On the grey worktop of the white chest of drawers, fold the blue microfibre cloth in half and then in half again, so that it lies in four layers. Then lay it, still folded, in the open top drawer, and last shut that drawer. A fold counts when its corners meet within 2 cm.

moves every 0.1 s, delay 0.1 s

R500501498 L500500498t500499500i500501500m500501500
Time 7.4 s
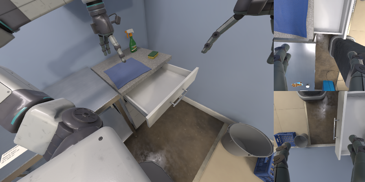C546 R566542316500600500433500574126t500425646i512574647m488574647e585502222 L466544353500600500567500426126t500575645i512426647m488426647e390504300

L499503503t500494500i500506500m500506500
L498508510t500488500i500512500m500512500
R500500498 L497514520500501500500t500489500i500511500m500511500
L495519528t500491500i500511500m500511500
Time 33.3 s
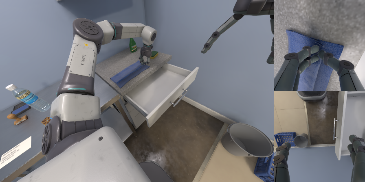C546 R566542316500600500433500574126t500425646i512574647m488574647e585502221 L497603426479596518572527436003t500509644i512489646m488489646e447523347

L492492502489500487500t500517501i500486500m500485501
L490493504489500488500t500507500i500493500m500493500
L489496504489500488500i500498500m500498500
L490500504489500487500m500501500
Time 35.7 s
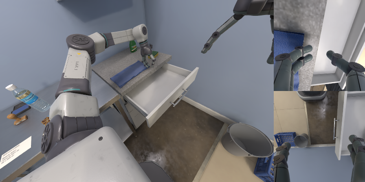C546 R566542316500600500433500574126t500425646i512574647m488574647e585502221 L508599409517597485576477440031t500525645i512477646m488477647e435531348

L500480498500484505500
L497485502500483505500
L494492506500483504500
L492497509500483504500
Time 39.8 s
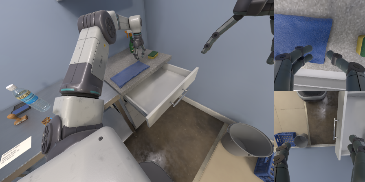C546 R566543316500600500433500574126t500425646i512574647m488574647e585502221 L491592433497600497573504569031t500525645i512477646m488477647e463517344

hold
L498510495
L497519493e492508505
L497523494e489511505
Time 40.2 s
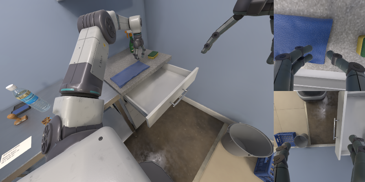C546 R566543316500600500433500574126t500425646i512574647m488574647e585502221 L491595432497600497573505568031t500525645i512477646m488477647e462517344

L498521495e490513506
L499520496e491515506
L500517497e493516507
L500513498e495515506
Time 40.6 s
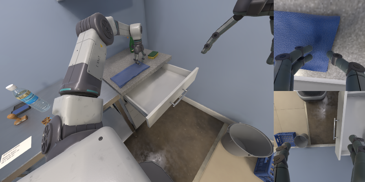C546 R566543316500600500433500574126t500425646i512574647m488574647e585502221 L490604431497600497573505569031t500525645i512477646m488477647e458521346

L500510498e496513504
Le497510503
hold
Lt500500501
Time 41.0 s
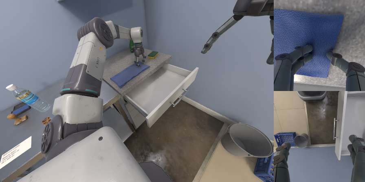C546 R566543316500600500433500574126t500425646i512574647m488574647e585502221 L490607431497600497573504569030t500524645i512477646m488477647e457523347

hold
L500501498
hold
L499502498i500501500
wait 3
L499502497t500495500i500505500m500505500
L498503496
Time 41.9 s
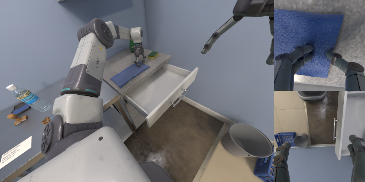C546 R566543316500600500433500574126t500425646i512574647m488574647e585502222 L490607431497600497573504569028t500523646i512478647m488478647e457523347

Lt500495500i500505500m500505500
L497503496t500495500i500505500m500505500
L497503496t500495500i500505500m500505500
L497503496t500495500i500505500m500505500
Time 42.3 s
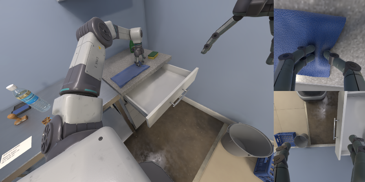C546 R566543316500600500433500574126t500425646i512574647m488574647e585502222 L490607430497600497573504569016t500516645i512483647m488484647e456522347

L497503496t500495500i500505500m500505500
L497503496t500496500i500505500m500505500
L497503496t500496500i500505500m500505500
L497503496t500495500i500506500m500506500
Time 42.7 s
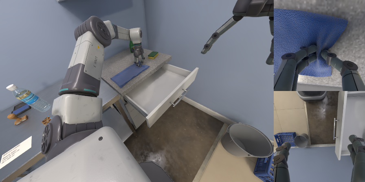C546 R566543316500600500433500574126t500425646i512574647m488574647e585502222 L489607430497600497573504569008t500513646i512488647m488488647e455521347

L497503496t500497500i500506500m500506500
L497503495t500500499i500507499m500506499
Li500508499m500507499
Li500508499m500507499
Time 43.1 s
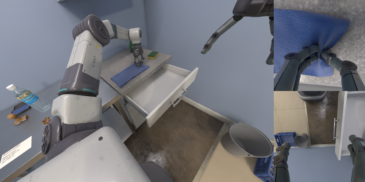C546 R566543316500600500433500574126t500425646i512574647m488574647e585502222 L488607429497600497573504569006t500515646i512492648m488492647e454520346

Li500507499m500507499
Li500504498m500503499
Lt500487495i500511495m500510495
L499499498t500477489i500518491m500517491
L495495494502500498500t500471484i500523487m500522487e486496498
L490489489505501496500m500521488e468488494
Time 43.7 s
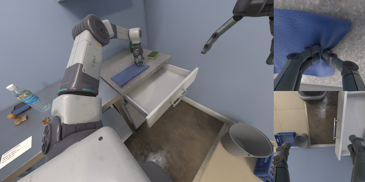C546 R566543316500600500433500574126t500425646i512574647m488574647e585502221 L488607429497600497573504569001t500514646i512495647m488496647e452518345

L484478484507501493500
L481469481508500491500
L479466478509500490500
L479467478510501490500
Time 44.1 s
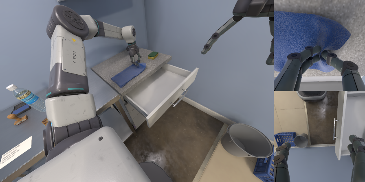C546 R566543316500600500433500574126t500425646i512574647m488574647e585502221 L481597423509599509573488568000t500513645i512496646m488496646e430507336

L479469479510501490500
L479469480510500489500
L480472479510500488500e455499465
L479474478510500488500i500520489
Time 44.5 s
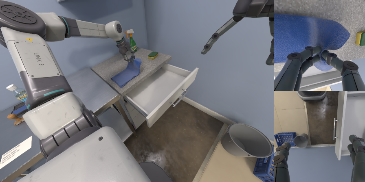C546 R566543316500600500433500574126t500425646i512574647m488574647e585502222 L472583414525594524569465563000t500514645i512497646m488497646e407503319

L477487478511500489500
L476503477511500488500
L475517475511500488500
L475524475510500489500
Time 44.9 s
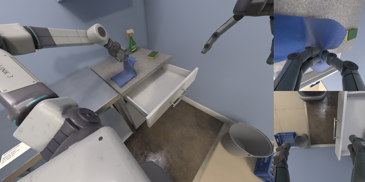C546 R566543316500600500433500574126t500425646i512574647m488574647e585502222 L462579405541582539561443556000t500514645i512497646m488497646e388508301

L479526478507500492500
L483525481503500496500
L485524484
L485523485499500501500m500519490
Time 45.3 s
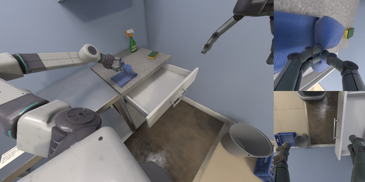C546 R566543316500600500433500574126t500425646i512574647m488574647e585502222 L454590397549574546554433550000t500514645i512497646m488497645e379517291

L485522486499500502500
L486521486499500502500
L489519488499500501500
L492514491499500501500
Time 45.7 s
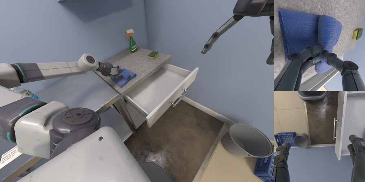C546 R566543316500600500433500574126t500425646i512574647m488574647e585502222 L447600391547576545556435551000t500514645i512497646m488497645e377519288

L495508494
hold
hold
hold
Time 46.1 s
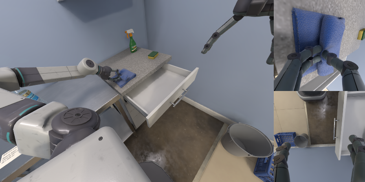C546 R566543316500600500433500574126t500425646i512574647m488574647e585502222 L446603389547577544556436552000t500514645i512497646m488497645e377520287

hold
Lt500476487i500516491m500515492
Lt500490495i500502497m500501498
Lt500504499i500487500m500486501
Lt500509500i500483501m500483501
Lt500510501i500483501m500483501
Li500491501m500491501
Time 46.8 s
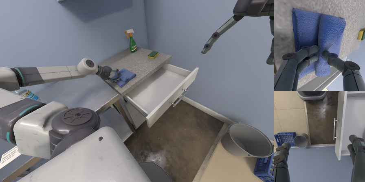C546 R566543316500600500433500574126t500425646i512574647m488574647e585502222 L446603389547577544556436552018t500519645i512484646m488484646e377520287

Lt500502500i500497500m500497500
Li500501500
L498497497m500501500
L495492494
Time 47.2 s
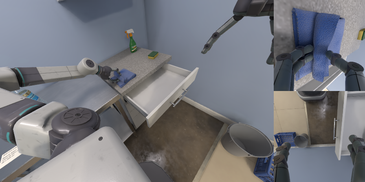C546 R566543316500600500433500574126t500425646i512574647m488574647e585502222 L446603389547577544556436552027t500522645i512478647m488478647e377520287

L491485490
L487479486
L488474487497500503500
L493472492492500507500
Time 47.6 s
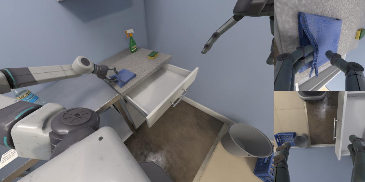C546 R566543316500600500433500574126t500425646i512574647m488574647e585502222 L441595385546577544557436552026t500522645i512479647m488479647e377516278

L499474497489500511500
L502477500488500512500e518477521
L507482505488500512500e515488530
L511489510488500512500e517493540
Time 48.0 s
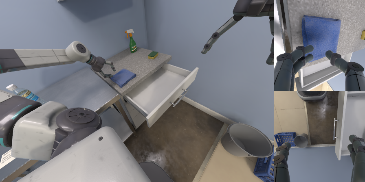C546 R566543316500600500433500574126t500425646i512574647m488574647e585502222 L440585385533590530565455561026t500522645i512479647m488479647e385504285

L517497514488500513500e518499549
L522502519489500513500e520506556
L523505520489500512500
L523506520488500513500
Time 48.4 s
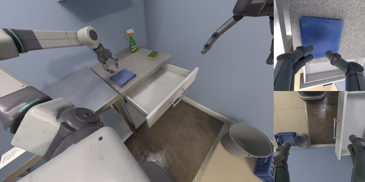C546 R566543316500600500433500574126t500425646i512574647m488574647e585502222 L448584392515598513572480567026t500522645i512479647m488479647e395504307

L523505520489500513500
L524505520489500513500e539515551
L520505517490500511500e534518544
L514505512493500508500
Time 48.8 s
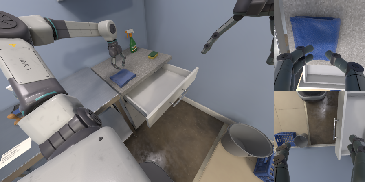C546 R566543316500600500433500574126t500425646i512574647m488574647e585502222 L457586400495600495573507568026t500522645i512479647m488479647e411508327

L509502506496500504500
hold
L501500499
hold
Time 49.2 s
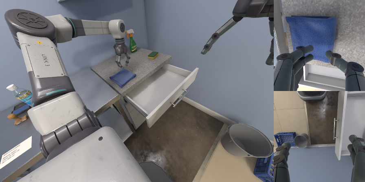C546 R566543316500600500433500574126t500425646i512574647m488574647e585502221 L460587403490599489572515567026t500522645i512479647m488479647e417509331

Li500499500m500499500
L501502499t500506500i500493500m500494500
L502505500t500512500i500488500m500488500
L503509501500500501500t500512500i500488500m500488500
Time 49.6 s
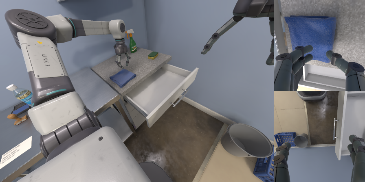C546 R566543316500600500433500574126t500425646i512574647m488574647e585502222 L461588404490599490572515567037t500528645i512473647m488474647e417509332

L504512503t500508500m500491500
L505514503501501500500i500496500
L505515502501501500500
L503517501
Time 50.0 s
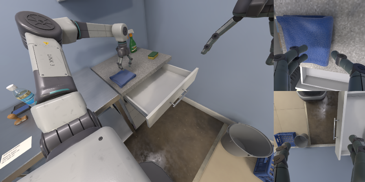C546 R566543316500600500433500574126t500425646i512574647m488574647e585502222 L463594405489599490573515567053t500535645i512466647m488465647e420511334

L502519500
L501520499
L500519499
L499516498
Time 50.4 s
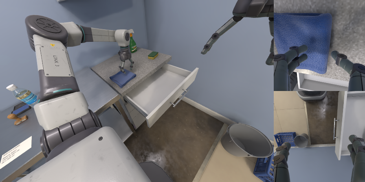C546 R566543316500600500433500574126t500425646i512574647m488574647e585502222 L463603406488599490573515567053t500536645i512466647m488465647e421514337

L500512498
L500508498
hold
hold
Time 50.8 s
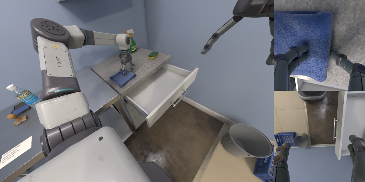C546 R566543316500600500433500574126t500425646i512574647m488574647e585502222 L463606406488599490573515567053t500536645i512466647m488465647e421515338

L500500498i500501500m500501500
Lt500495500i500505500m500505500
L499500497
L498500496t500495500i500505500m500505500
L497500496t500495500i500506500m500506500
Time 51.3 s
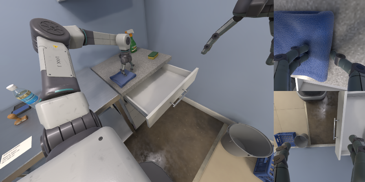C546 R566543316500600500433500574126t500425646i512574647m488574647e585502222 L463606406489599490573515567045t500531645i512469647m488469647e421515337

L497501496t500495500i500506500
L498502496t500495500i500506500m500506500
L498502497t500495500i500506500m500506500
L498501497t500495500i500506500m500506500
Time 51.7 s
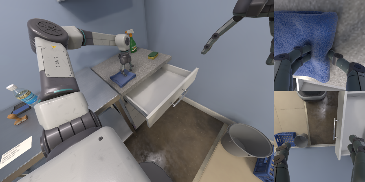C546 R566543316500600500433500574126t500425646i512574647m488574647e585502222 L462607405489599490573515567034t500526645i512475647m488475647e419515337

L498502496t500495500i500506500m500506500
L497502496t500495500i500506499m500506499
L497502496t500495500i500506499m500506499
L498502497t500495500i500506500m500506500
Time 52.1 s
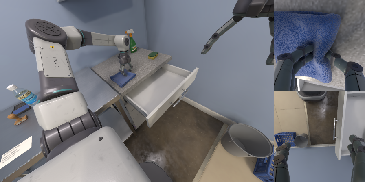C546 R566543316500600500433500574126t500425646i512574647m488574647e585502222 L461607404489599490573515567023t500520645i512481647m488480647e418515336

L498502497t500495500
L498502496t500495500i500505500m500505500
L497502496t500494500i500506500m500506500
L497503496t500494500i500506500m500506500
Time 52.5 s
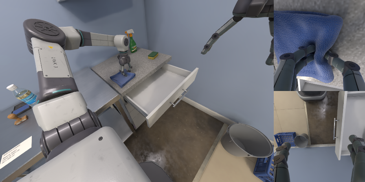C546 R566543316500600500433500574126t500425646i512574647m488574647e585502222 L460607403489599490573515567015t500517646i512485647m488484647e417515335

L498503497t500498499i500506499m500506499
Li500507499m500507499
Li500507499m500507499
Lt500496499i500503499m500502499
L500500499t500485494i500510495m500510495
